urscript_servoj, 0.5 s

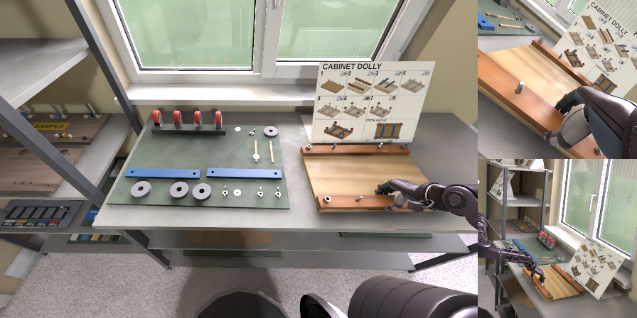R joints 109 119 -125 103 81 -37 2, 288 -518 36, 1 10 -100, 97 -25 -1, 34, tips 12 15 105, 17 62 105, 3 62 106, -11 63 102, -23 68 92. Torso joints 580. Base. Head -15 49. Camera 124 -24 559, 64 -17 -75, -26 -97 0
servoj([1.8966, 2.0801, -2.1890, 1.7951, 1.4108, -0.6537, 0.0376])
rq_move(146)
set_thumb([0.012, 0.015, 0.105])
set_index([0.017, 0.062, 0.105])
set_middle([0.003, 0.062, 0.106])
set_ring([-0.011, 0.063, 0.102])
set_little([-0.023, 0.068, 0.092])
set_torso([0.580])
set_base([0.000, 0.000, 0.0000])
set_head([-0.2614, 0.8538])

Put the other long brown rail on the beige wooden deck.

servoj([1.8970, 2.0735, -2.1979, 1.7866, 1.4139, -0.6443, 0.0364])
rq_move(134)
set_thumb([0.012, 0.012, 0.105])
set_index([0.017, 0.065, 0.105])
set_middle([0.003, 0.065, 0.106])
set_ring([-0.011, 0.066, 0.102])
set_little([-0.023, 0.071, 0.092])
set_base([0.000, 0.000, 0.0001])
set_head([-0.2593, 0.8542])
